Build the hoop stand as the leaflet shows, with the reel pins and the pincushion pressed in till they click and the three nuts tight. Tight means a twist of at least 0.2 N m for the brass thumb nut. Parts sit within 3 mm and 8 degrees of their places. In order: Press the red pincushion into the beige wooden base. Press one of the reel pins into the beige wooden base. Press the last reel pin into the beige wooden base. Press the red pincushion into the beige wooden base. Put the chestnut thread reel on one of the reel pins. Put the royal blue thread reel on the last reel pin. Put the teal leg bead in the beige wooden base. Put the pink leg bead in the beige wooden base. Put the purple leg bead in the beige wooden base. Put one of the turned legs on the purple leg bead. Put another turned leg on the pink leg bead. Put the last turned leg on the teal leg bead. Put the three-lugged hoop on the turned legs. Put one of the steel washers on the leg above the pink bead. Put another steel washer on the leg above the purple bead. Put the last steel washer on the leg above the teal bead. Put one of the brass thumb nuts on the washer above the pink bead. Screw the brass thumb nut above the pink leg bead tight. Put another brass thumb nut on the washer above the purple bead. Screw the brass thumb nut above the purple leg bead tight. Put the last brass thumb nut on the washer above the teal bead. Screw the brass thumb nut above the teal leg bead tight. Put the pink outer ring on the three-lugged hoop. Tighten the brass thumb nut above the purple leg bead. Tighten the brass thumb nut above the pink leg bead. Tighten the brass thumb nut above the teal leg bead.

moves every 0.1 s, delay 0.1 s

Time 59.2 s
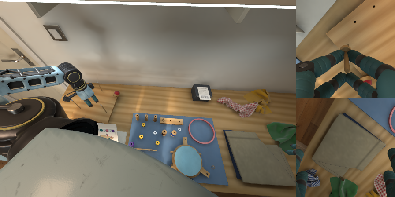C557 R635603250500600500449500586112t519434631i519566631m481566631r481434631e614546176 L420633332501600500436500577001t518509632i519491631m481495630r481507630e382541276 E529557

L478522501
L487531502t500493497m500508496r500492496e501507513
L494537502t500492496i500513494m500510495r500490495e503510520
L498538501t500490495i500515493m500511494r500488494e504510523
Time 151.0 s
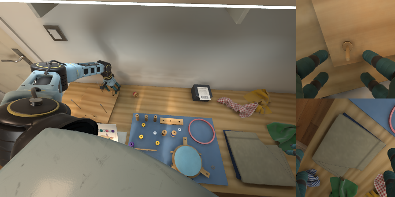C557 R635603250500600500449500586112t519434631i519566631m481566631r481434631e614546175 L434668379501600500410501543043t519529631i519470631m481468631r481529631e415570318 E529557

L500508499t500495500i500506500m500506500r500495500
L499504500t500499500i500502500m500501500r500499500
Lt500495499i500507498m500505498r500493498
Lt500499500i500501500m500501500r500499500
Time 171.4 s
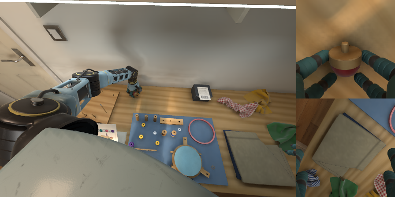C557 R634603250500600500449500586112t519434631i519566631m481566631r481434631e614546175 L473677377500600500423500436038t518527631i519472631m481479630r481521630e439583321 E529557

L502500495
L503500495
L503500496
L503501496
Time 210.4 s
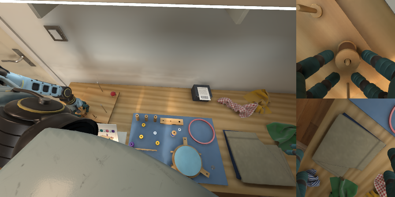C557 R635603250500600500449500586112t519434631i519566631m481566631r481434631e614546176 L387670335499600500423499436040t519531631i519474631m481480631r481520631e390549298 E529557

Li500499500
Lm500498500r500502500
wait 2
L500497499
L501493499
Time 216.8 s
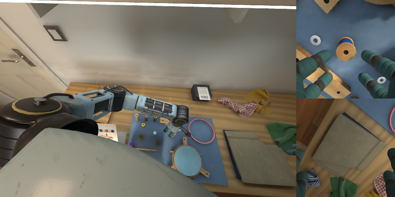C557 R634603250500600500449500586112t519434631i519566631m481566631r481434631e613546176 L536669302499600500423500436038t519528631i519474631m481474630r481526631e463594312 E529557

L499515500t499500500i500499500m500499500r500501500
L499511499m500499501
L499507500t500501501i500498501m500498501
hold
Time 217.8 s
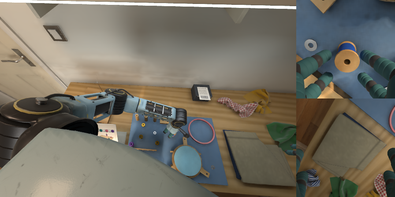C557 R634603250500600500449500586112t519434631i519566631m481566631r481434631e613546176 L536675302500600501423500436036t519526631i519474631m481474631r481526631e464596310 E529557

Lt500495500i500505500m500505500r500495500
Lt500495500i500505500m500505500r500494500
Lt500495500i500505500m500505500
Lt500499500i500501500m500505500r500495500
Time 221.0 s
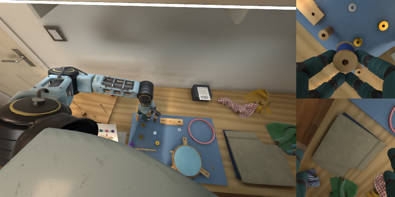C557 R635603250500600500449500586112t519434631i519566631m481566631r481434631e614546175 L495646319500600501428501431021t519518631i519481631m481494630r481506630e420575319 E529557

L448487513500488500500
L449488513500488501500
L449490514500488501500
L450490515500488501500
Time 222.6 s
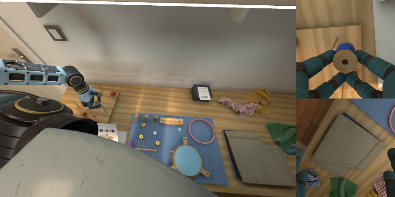C557 R635603250500600500449500586112t519434631i519566631m481566631r481434631e614546176 L421636330500600500473500404021t519518631i519481631m481494630r481506630e386530285 E529557

L464520498500498500500
L469523498
L476524498
L483523497
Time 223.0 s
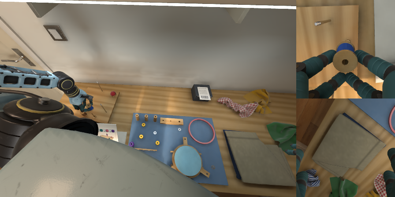C557 R635603250500600500449500586112t519434631i519566631m481566631r481434631e614546176 L407643329500600500477500403021t519518631i519481631m481494630r481506630e386530285 E529557

L489521498
L494518498
L497514498
L499510498
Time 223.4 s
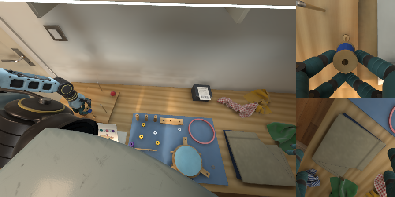C557 R635603250500600500449500586112t519434631i519566631m481566631r481434631e614546176 L403651329500600500477500403021t519518631i519481631m481494630r481506630e387533288 E529557

L499507499
L499505499
hold
hold
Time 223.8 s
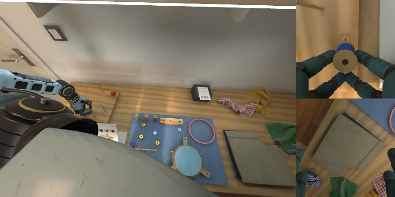C557 R635603250500600500449500586112t519434631i519566631m481566631r481434631e614546176 L402655329499600500477500403021t519518631i519481631m481494630r481506630e387535290 E529557

L500500499
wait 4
L501499498
hold
hold
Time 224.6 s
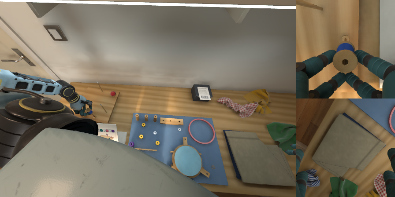C557 R635603250500600500449500586112t519434631i519566631m481566631r481434631e614546176 L402655328499600500477500403021t519518631i519481631m481494630r481506630e387536290 E529557

hold
L499503499
L498506499
L498507499
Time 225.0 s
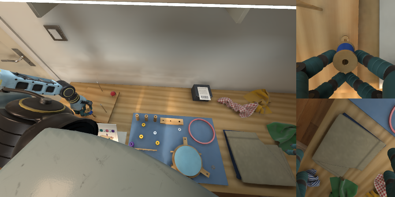C557 R635603250500600500449500586112t519434631i519566631m481566631r481434631e614546176 L402656328499600500477500403021t519518631i519481631m481494630r481506630e387536290 E529557

L499507499
L500507499
L500507499
L500509499
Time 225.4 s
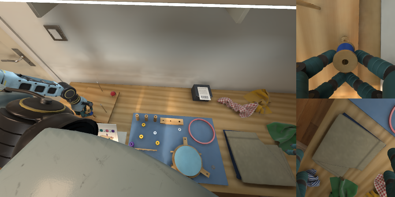C557 R635603250500600500449500586112t519434631i519566631m481566631r481434631e614546176 L402658328499600500477500403021t519518631i519481631m481494630r481506630e387537291 E529557

L500510499
hold
hold
hold
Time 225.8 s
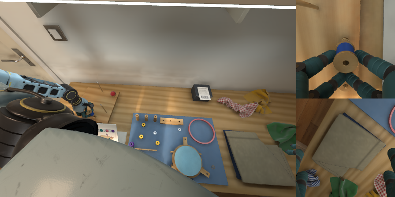C557 R635603250500600500449500586112t519434631i519566631m481566631r481434631e614546176 L402661328499600500477500403021t519518631i519481631m481494630r481506630e388540293 E529557

L500500499
hold
hold
L500504499
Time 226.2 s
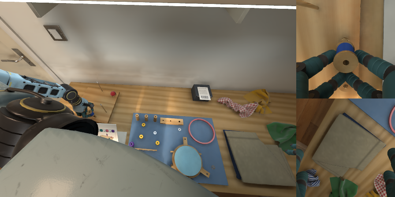C557 R635603250500600500449500586112t519434631i519566631m481566631r481434631e614546176 L402661328499600500477500403021t519518631i519481631m481494630r481506630e388540293 E529557

L501508500
L501511500
L500512500
L501513499
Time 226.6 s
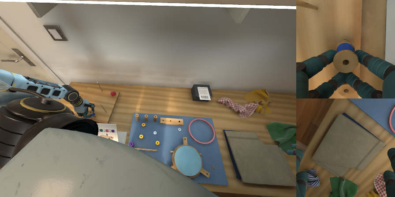C557 R635603250500600500449500586112t519434631i519566631m481566631r481434631e614546176 L403664328499600500477500403021t519518631i519481631m481494630r481506630e388542294 E529557

L500513500
L500511499
L499508499
L500505499
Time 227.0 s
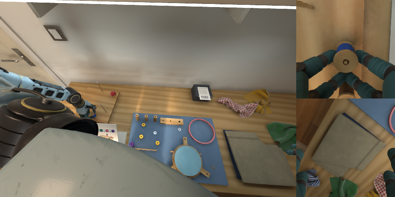C557 R635603250500600500449500586112t519434631i519566631m481566631r481434631e614546176 L403669328499600500477500403021t519518631i519481631m481494630r481506630e389545297 E529557

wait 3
Lt500497499i500503499m500502499r500498499
Lt500501500i500501500m500500501r500501500
Lt500502500i500498500m500498500r500502500
Lt500504500i500496500m500496500r500504500
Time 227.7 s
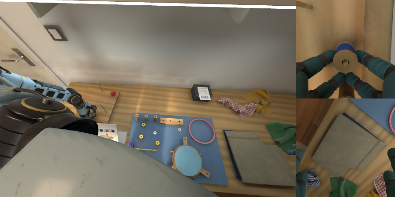C557 R635603250500600500449500586112t519434631i519566631m481566631r481434631e614546176 L403670328499600500477500403022t519519631i519480631m481493631r481507631e389546297 E529557

Lt500510500i500489500m500484500r500516500
Lt500510500m500481500r500519500
Lt500505500i500496500m500484500
hold
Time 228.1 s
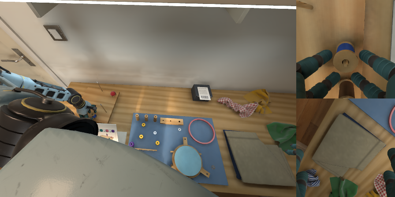C557 R635603250500600500449500586112t519434631i519566631m481566631r481434631e614546176 L403670328499600500477500403039t519528631i519472631m481481631r481520631e389546297 E529557

Lt500499500
hold
hold
hold
R500498499e500498500 L499497499e500498499
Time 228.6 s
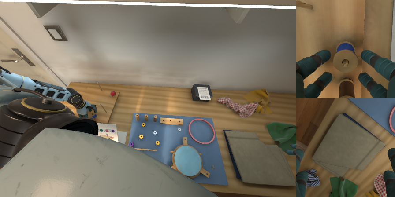C557 R635603250500600500449500586112t519434631i519566631m481566631r481434631e614546176 L403670328499600500477500403041t519529631i519472631m481472631r481528631e389546297 E529557

R500492499e500492500 L499492499e500492499
R499483499e500485500 L499483499e500484499
R499475499e500480500 L500475499e499477498
R499473498e500478500 L500473499e499475497
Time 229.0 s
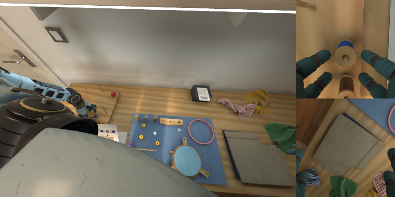C557 R635602250500600500449500586112t519434631i519566631m481566631r481434631e614547176 L403669328499600500477500403041t519529631i519472631m481472631r481528631e389547297 E529557

R500474498e500478500 L500475499e499476498
R500477499e500479500 L500477499e500478500
R500479499e500479500 L500479499e500479501
R500479499e500479500 L500479499e500479500
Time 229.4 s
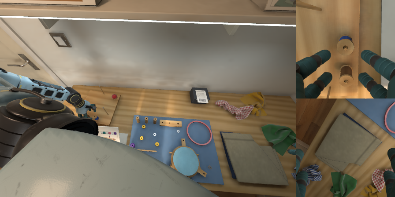C557 R635601250500600500449500586112t519434631i519566631m481566631r481434631e614547176 L403668328499600500477500403041t519529631i519472631m481472631r481528631e389546296 E529557

R500479499e500479500 L499479499e500479500
R499480499e500479500 L499480499e500480500
R499482499e500479500 L500482499e501481502
R499487498e500481500 L500488499e502486503
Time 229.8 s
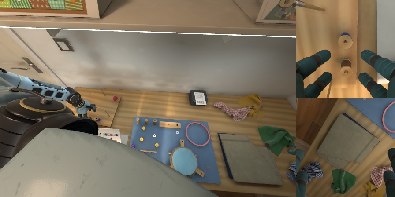C557 R635601250500600500449500586112t519434631i519566631m481566631r481434631e614547176 L403668328499600500477500403041t519529631i519472631m481472631r481528631e389546296 E529557

R500494499
hold
hold
hold
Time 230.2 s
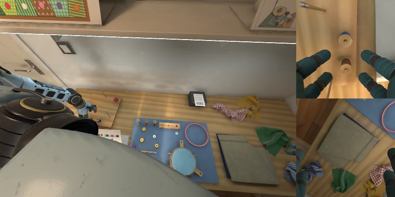C557 R635603250500600500449500586112t519434631i519566631m481566631r481434631e614546176 L403670328499600500477500403041t519529631i519472631m481472631r481528631e389547297 E529557

L500498499
L500496499
L500493500
L504489499
L510486499
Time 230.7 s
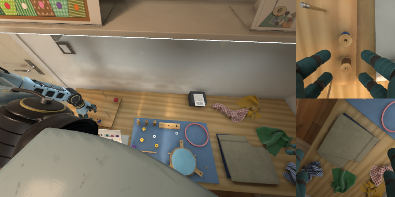C557 R635603250500600500449500586112t519434631i519566631m481566631r481434631e614546176 L403669328499600500477500403041t519529631i519472631m481472631r481528631e389546297 E529557

L520484499
L530483500
L543487500
L552491499
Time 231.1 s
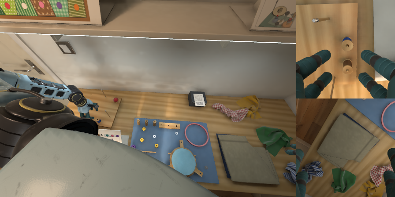C557 R635603250500600500449500586112t519434631i519566631m481566631r481434631e614546176 L409664329499600500477500403041t519529631i519472631m481472631r481528631e389543295 E529557

L559495499
L561496500
L561497498
L561497496500499500500
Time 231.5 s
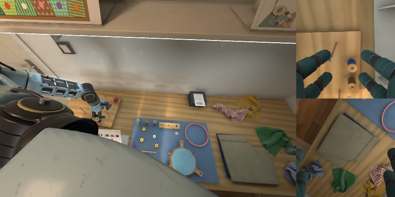C557 R635603250500600500449500586112t519434631i519566631m481566631r481434631e614546176 L429661328499600500477500403041t519529631i519472631m481472631r481528631e390548299 E529557

R499499498 L562499492501499501500
L561502487501499503500
L559505483501499504500e530534525
L556506479501499505500e535535525
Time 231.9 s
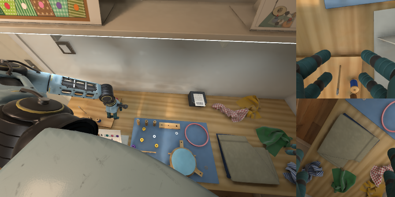C557 R635603250500600500449500586112t519434631i519566631m481566631r481434631e614546176 L451661326497600501478500403041t519529631i519472631m481472631r481528631e397558306 E529557

L556507477501498506500
L556508475501498506500
L556509475501498506500
L554509475502499506500
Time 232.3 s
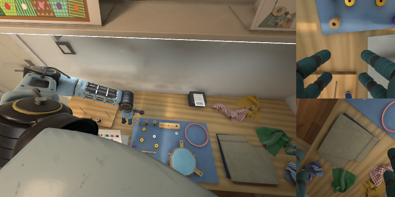C557 R635603250500600500449500586112t519434631i519566631m481566631r481434631e614546175 L472664318490599502480499402040t519529631i519472631m481472631r481528631e411572315 E529557

L549509474502499506500
L544508471502498506500r500501501e553528504
L534509465501498506500
L525509460501498506500i500499500m500499500r500501500
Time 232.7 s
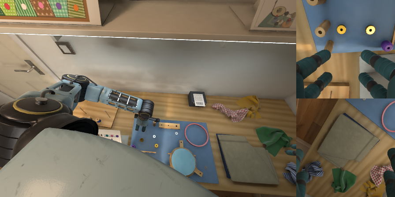C557 R635603250500600500449500586112t519434631i519566631m481566631r481434631e614546175 L490668309482598503482500402040t519529631i519472631m481472631r481528631e429585318 E529557

L514509454501498505500
L507509451501498504500t500501500r500501500
L501510448501498504500m500499500
L498512447500498505500m500499500
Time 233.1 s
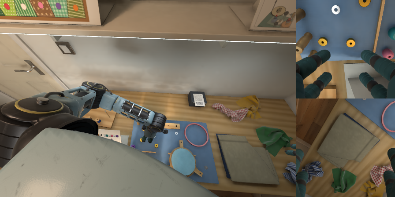C557 R634603250500600500449500586112t519434631i519566631m481566631r481434631e613546175 L497671293474597504485500401041t519529631i519471631m481471631r481529631e442593314 E529557

L496513447500498505500e519519480
L494514450500499504500
L494516458500499503500
L493518468500499503500t500501500i500499500m500499500r500501500
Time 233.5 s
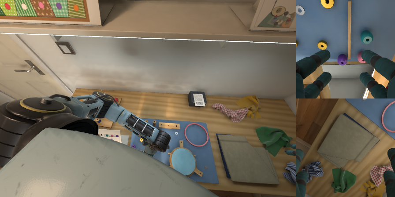C557 R634603250500600500449500586112t519434631i519566631m481566631r481434631e614546176 L496676275468595504487500401042t519529631i519471631m481471631r481529631e448600307 E529557

L493519480
L493517489
L494514495
L495510498
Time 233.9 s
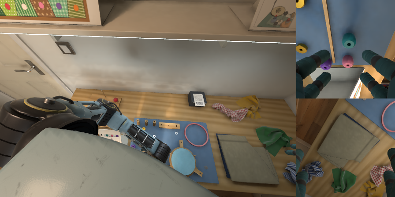C557 R634603250500600500449500586112t519434631i519566631m481566631r481434631e614546176 L494682266465594504488500401043t519530631i519470631m481470631r481530631e451604301 E529557

hold
hold
hold
hold
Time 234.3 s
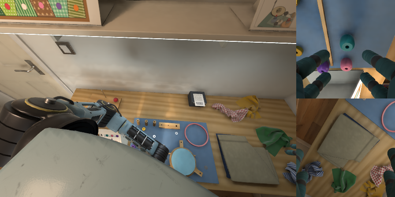C557 R634603250500600500449500586112t519434631i519566631m481566631r481434631e614546176 L493685265466594504488499401044t519530631i519470631m481470631r481530631e450605300 E529557

L498500500
hold
L498502499
L497504499
L495509498
L493513498t500499500m500501500r500499500
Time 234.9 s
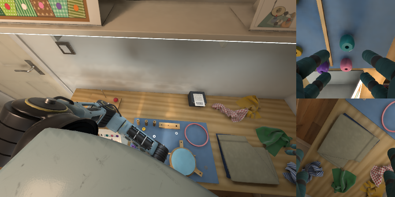C557 R634603250500600500449500586112t519434631i519566631m481566631r481434631e614546176 L492685265466594504488499401044t519530631i519470631m481470631r481530631e450605300 E529557

L493516499
L492517500i500502500
L492517500t500499500i500501500m500501500r500499500
L492517500i500502500r500499500e502502497
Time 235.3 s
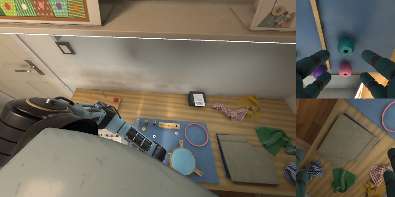C557 R634603250500600500449500586112t519434631i519566631m481566631r481434631e614546176 L490691265465594504488499401043t519529631i519471631m481471631r481529631e450606298 E529557

L493515500t500495499i500507499m500506499r500493499
L494513500t500499500i500501500m500501500r500499500
L495510500t500499500m500501500r500499500
L496507500i500498500r500501500
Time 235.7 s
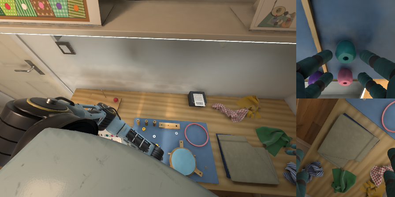C557 R634603250500600500449500586112t519434631i519566631m481566631r481434631e614546176 L488697265465594504488499401036t519526631i519475631m481474631r481526631e450607297 E529557

hold
hold
hold
L499500499
hold
